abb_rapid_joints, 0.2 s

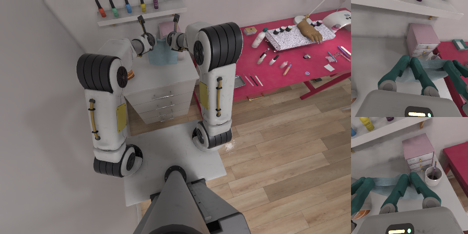R joints -3 25 0 104 21 -13 -18, 645 -164 218, 89 -3 -46, -4 -100 0, 2. L joints -25 37 -3 84 28 -5 -25, 663 -61 219, 84 -29 -46, -33 -95 0, 2. Torso joints 559. Camera -3 -16 675, 35 -10 -93, -26 -96 0
T_ROB_R: MoveAbsJ [-3.0,25.3,0.0,103.8,20.8,-12.8,-18.0], vmax, fine, tool0;
T_ROB_R: g_MoveTo 1.6;
T_ROB_L: MoveAbsJ [-24.9,37.2,-3.0,84.4,28.0,-5.0,-24.9], vmax, fine, tool0;
T_ROB_L: g_MoveTo 1.6;
Set_torso [558.8];

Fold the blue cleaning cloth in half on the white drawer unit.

T_ROB_R: MoveAbsJ [-3.1,25.3,0.0,103.8,20.9,-12.9,-18.0], vmax, fine, tool0;
T_ROB_R: g_MoveTo 0.0;
T_ROB_L: g_MoveTo 0.0;
